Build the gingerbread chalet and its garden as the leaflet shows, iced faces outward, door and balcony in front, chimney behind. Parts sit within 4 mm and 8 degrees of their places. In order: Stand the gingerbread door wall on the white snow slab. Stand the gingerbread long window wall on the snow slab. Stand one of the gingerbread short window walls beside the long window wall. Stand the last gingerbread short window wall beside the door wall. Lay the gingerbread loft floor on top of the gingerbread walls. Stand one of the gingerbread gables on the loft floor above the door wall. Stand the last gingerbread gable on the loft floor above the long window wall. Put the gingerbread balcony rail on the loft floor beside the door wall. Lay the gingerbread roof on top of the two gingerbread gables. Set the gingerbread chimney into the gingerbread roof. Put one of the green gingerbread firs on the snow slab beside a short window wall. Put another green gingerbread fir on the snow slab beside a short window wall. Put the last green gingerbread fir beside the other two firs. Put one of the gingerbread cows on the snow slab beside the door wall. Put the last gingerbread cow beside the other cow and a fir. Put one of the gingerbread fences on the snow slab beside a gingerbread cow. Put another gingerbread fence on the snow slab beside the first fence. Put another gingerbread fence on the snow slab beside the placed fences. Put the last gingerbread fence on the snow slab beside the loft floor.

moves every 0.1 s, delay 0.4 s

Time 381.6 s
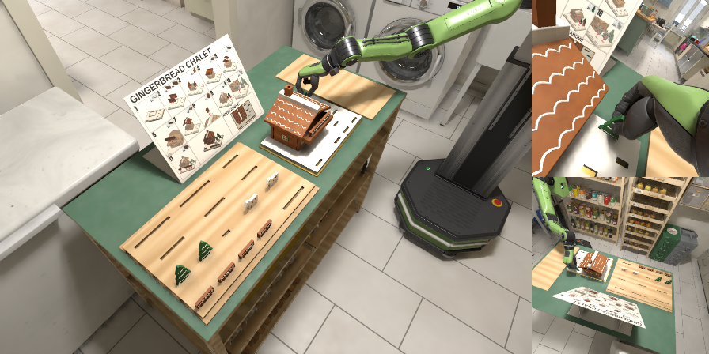C552 R531688496489599495416494554004t515536625i523556625m507554625r490543556e626652520

hold
Rt500507498i500497499m499496498
Rt500502499i500499499m500499499
Rt500499500i500501500m500501500
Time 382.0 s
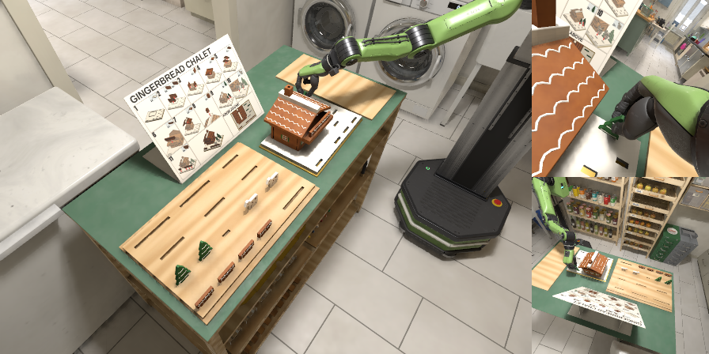C552 R531688496489599495416494554004t515536625i523556625m507554625r490543556e626652520

Rt500498500i500502500m500502500
Rt500497500i500504500m500503500
Rt500496500i500505500m500504500
Rt500489500i500512500m500513500r500498504
Rt500487500i500514500m500516500r500497506
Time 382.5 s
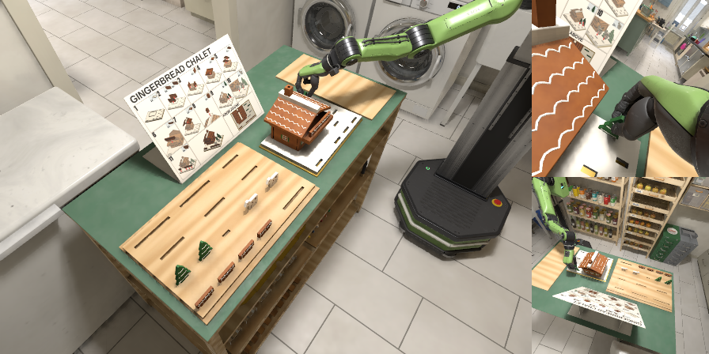C552 R531688496489599495416494554006t515535625i524556625m507555625r490543556e626652520

Rm500513500r500498507
Rr500499506
Rr500500504
Rr500500503
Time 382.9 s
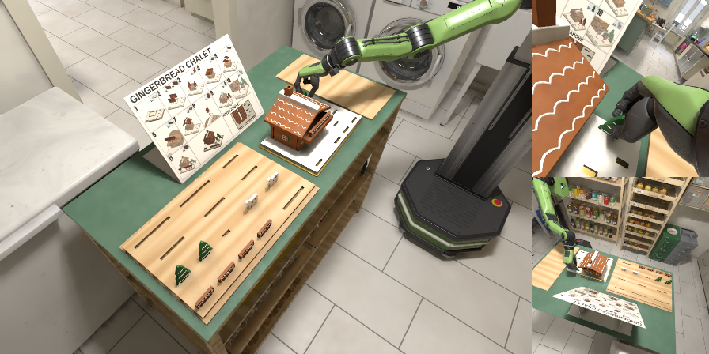C552 R531688496489599495416494554017t515530625i524563625m507561625r490543556e626652520

hold
hold
hold
R500498500
